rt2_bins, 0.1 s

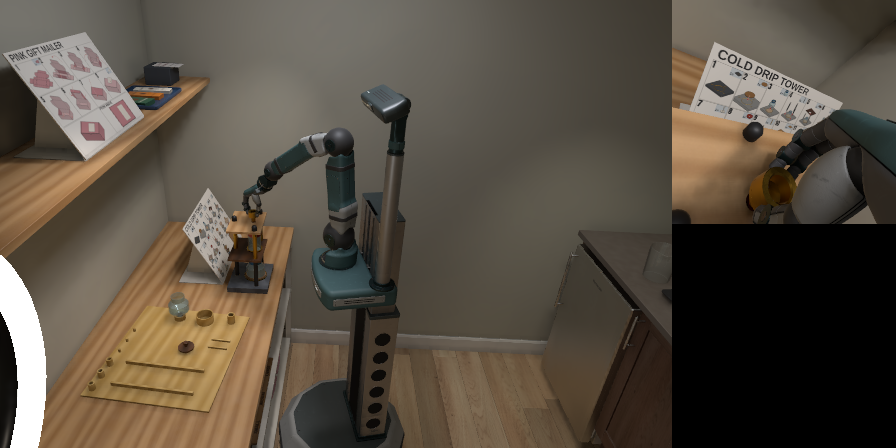R 349 -326 336, -1 1 -100, 64 -77 -1, 31, tips 16 23 124, 24 69 125, 6 70 125. Base. Camera 416 1514 1252, -20 -86 -47, -98 20 4

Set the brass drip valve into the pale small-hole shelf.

0 128 128 126 128 128 128 212 128 128 128 128 128 128 128 128 128 128 128 128
